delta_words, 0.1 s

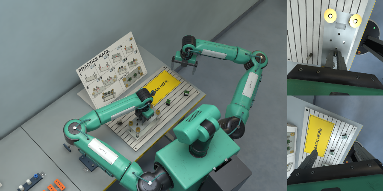R 283 1422 1173, -1 100 0, 97 1 -24, 110. L 60 1524 903, 0 100 -1, 72 0 -69, 11. Base. Camera 1616, 4 82 57, 100 -4 0

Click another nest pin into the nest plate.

R right 0 L up 1 open 15 B500500500
